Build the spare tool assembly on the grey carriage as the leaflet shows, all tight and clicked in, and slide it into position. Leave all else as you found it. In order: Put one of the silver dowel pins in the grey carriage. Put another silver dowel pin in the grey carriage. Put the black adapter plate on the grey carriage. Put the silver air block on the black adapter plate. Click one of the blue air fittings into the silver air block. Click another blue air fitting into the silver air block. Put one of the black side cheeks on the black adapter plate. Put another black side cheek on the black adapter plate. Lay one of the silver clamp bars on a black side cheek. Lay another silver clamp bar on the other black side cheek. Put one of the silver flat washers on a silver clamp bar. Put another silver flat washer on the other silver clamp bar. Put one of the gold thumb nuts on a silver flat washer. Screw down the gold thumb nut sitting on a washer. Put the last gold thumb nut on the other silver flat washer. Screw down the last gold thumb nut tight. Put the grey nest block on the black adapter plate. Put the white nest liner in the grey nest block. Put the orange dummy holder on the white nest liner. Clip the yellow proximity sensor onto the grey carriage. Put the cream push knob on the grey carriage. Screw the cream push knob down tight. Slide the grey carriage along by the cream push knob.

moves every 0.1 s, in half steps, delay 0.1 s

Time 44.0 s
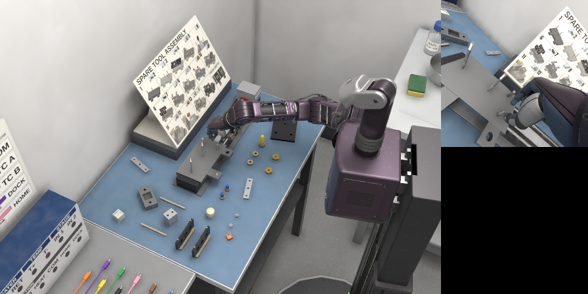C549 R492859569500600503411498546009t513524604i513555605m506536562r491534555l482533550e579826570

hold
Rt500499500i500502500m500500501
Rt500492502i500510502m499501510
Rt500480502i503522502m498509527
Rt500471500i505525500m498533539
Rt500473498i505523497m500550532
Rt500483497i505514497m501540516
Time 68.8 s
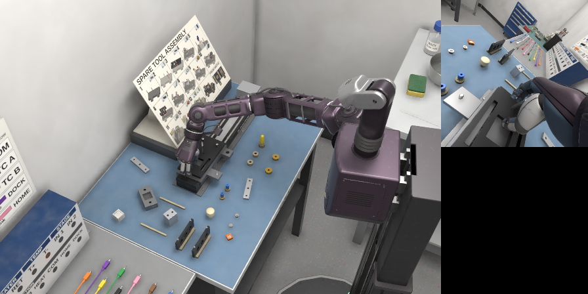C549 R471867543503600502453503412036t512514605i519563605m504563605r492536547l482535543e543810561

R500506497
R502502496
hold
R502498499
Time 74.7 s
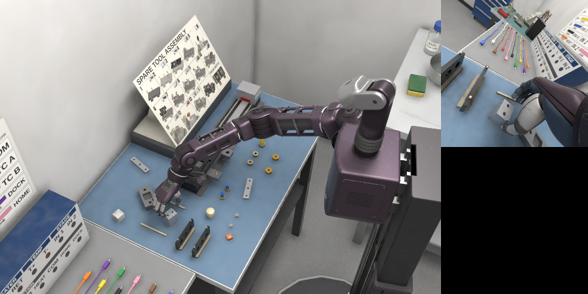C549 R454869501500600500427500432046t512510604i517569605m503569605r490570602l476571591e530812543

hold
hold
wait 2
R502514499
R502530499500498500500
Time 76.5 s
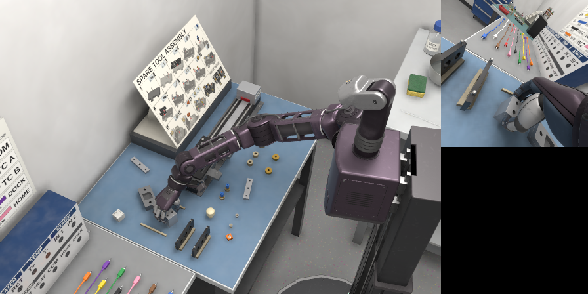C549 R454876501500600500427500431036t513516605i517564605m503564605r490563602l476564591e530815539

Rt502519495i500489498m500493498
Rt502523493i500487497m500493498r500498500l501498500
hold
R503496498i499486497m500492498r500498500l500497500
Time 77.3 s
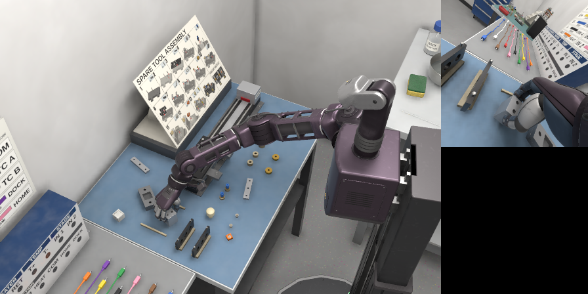C549 R454874501500600500427500431030t513519604i517562605m503562605r490557602l477558591e530815540

R502472499
R502476499
hold
hold
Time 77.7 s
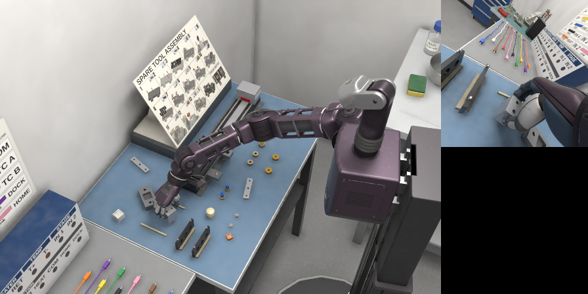C549 R454870501500600500427500431031t513519604i517562605m503562605r490557602l477558591e530813542

hold
R509482516500512500500e508486529
R519462536500524500500t500521494m501492498
R528442559500536500500
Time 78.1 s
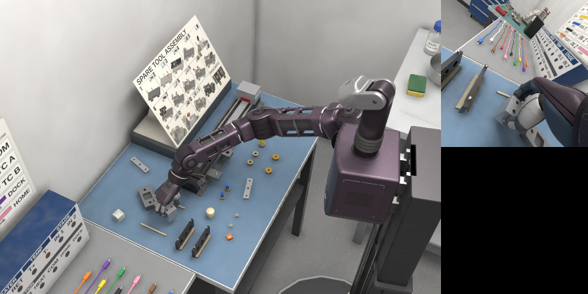C549 R456866506500600500420500440031t512519604i517562605m503562605r490557602l477558591e532811547

R533432570500544500500
R536420583500552500500
R539414588497556500500
R541412594497560500500
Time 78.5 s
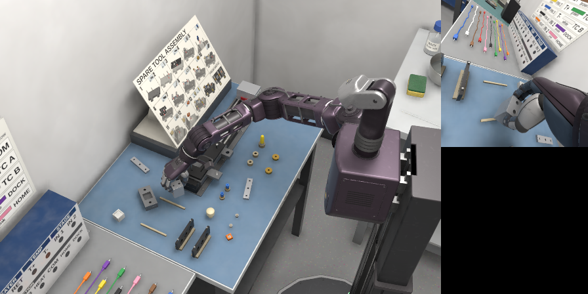C549 R464850523499600499404499472031t511519604i518562605m504563605r490557602l477558591e542805563

R544418597500560500500
R545436603500558500500
R545460603500556500500
R539508588499554498500t503521494
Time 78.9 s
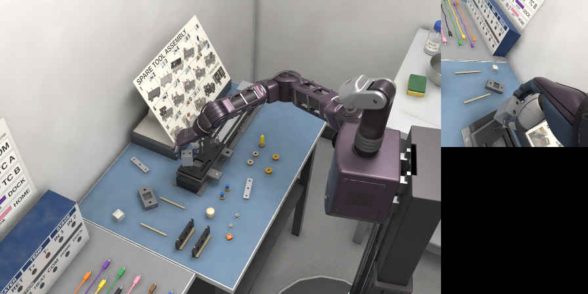C549 R471839541498600499400498507031t511519604i518562605m504563605r490557602l477558591e554799574

R529548563499548498500
R517572537500540500500e517526500
R509572519500534500500e504528492
R504562505500528500500
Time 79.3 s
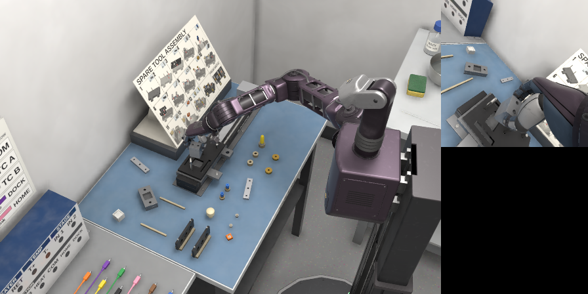C549 R475853551498600498407499538031t512519604i518562605m504562605r490557602l477558591e558804575

R503550500502522499500
R503526498
R503508498501504502500
hold
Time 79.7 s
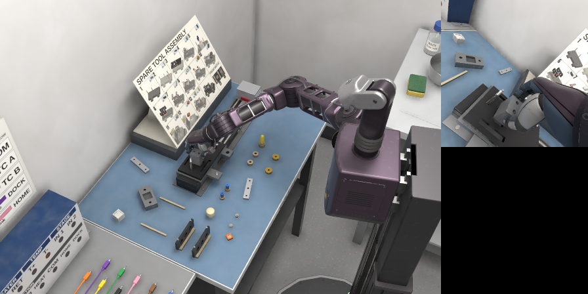C549 R475858551498600499411499545031t512519604i518562605m504562605r490557602l477558591e557807573

R502498499
hold
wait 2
R500500497502502499500
R500504497502506499500
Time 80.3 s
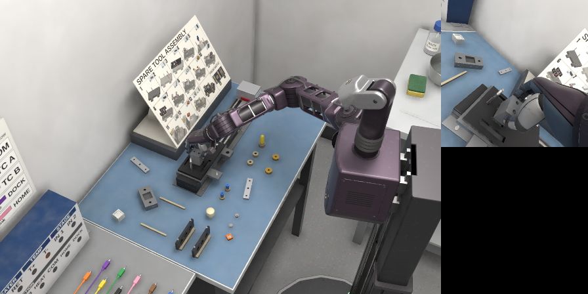C549 R475858551498600499411498545031t512519604i518562605m504562605r490557602l477558591e557808573

R500506497500508500500
R502506499t504521494
R502504499
R502502499
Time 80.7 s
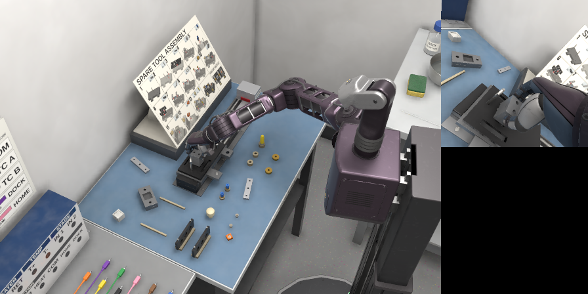C549 R475859551498600499412498548031t514519604i518562605m504562605r490557602l477558591e557808572

R500502497
hold
hold
R502500496t501521494
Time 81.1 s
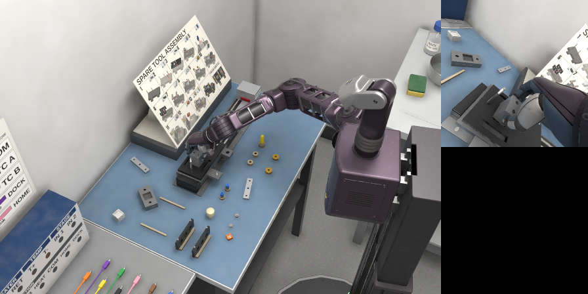C549 R475860551498600499412498548030t514519604i518562605m504562605r490557602l477558591e557809572

R502502496
R502506496
R500510497
R500498497
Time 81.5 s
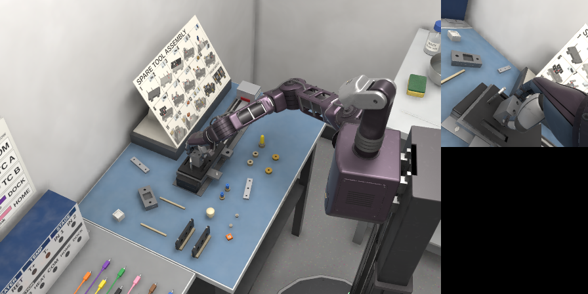C549 R475860551497600499412498548030t513519604i517562605m504562605r490557602l477558591e557809572

hold
hold
hold
hold
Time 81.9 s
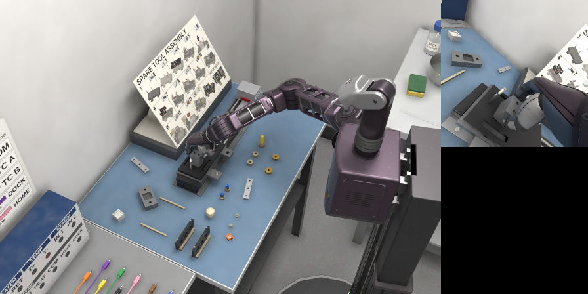C549 R475860551498600499412498548031t513519604i517562605m504562605r490557602l477558591e557809572

hold
R500496497
R500492497
hold
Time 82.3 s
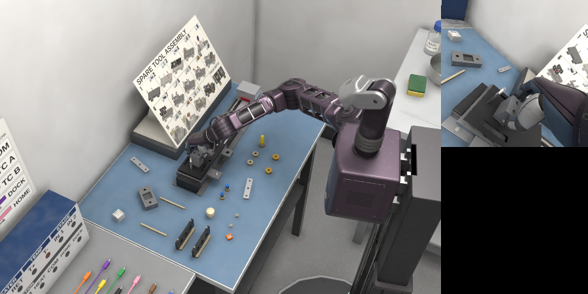C549 R475859551498600499412499548031t513519604i518562605m504562605r490557602l477558591e557809572

hold
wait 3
R502498499502498499500
hold
R503500500502496499500
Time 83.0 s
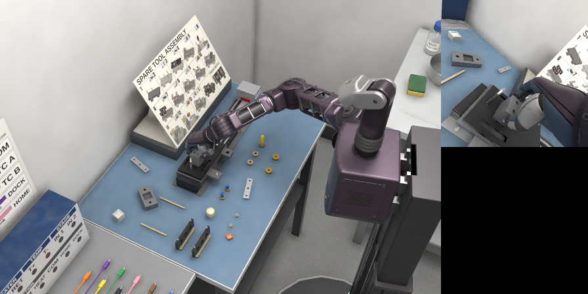C549 R475859551498600500412499547031t513519604i518562605m504562605r490557602l477558591e557808572

R503502500502498499500
R502502499
R499502496
hold
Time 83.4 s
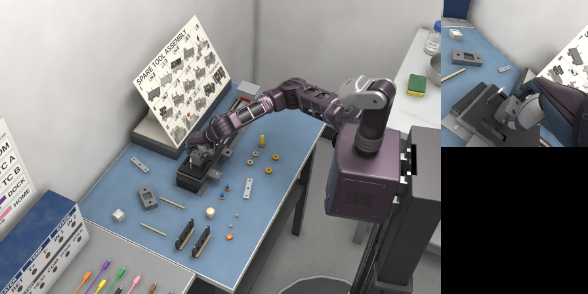C549 R475860551499600500412499547030t513519604i517562605m504562605r490557602l477558591e557808572

R502500496
R503502498
R502506499
R502508499
